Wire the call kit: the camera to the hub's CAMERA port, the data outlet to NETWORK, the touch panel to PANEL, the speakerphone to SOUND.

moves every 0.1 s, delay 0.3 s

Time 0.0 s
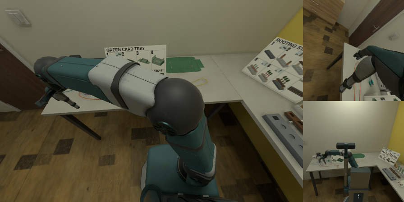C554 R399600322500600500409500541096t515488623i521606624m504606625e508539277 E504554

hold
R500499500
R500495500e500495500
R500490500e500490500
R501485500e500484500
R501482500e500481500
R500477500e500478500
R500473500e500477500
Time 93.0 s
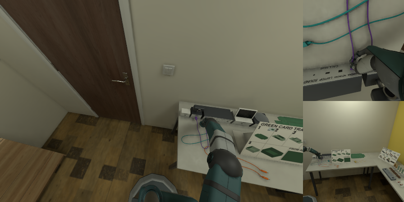C554 R619707351569539561452588499000t520556618i525570626m505541564e561607261 E600554

Rt496482507i500507500
Rt495482507
Rt495482506i500508500
R501501501t497489503i500508500
Rt499498500i498506500
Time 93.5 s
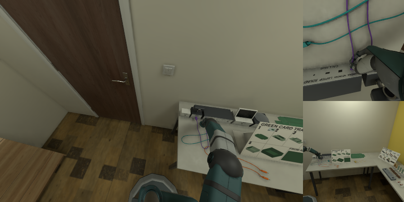C554 R619707350569539561452588499000t520554619i525571626m505541564e561606261 E600554

Rt500502499i498503500
Rt501504499i498500500
Ri498499500
hold
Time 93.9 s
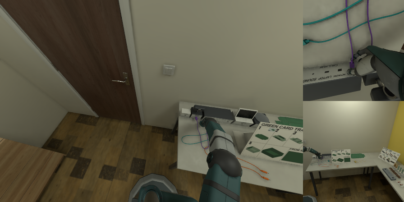C554 R619707351570538561452588500011t514535626i524582626m505541564e561607260 E600554

R499500500
hold
hold
R495500496
R489500491
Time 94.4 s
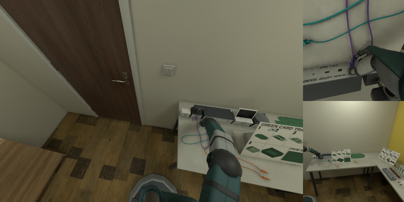C554 R619707351569538561452588500007t515539625i521581626m505541564e561607260 E600554

R484497487500499500500
R483493486
R487480487500499500500
R492468489
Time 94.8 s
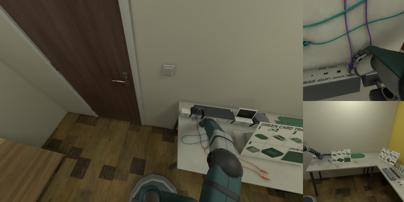C554 R617707350569538561452588500007t515539625i521581626m505541564e560605260 E600554

R495464491
R497470493
R499482496
hold
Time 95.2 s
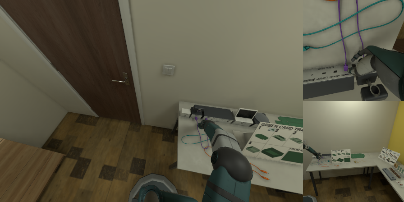C554 R611700344569538562452588499007t515539625i521581626m505541564e558592258 E600554

hold
hold
hold
hold
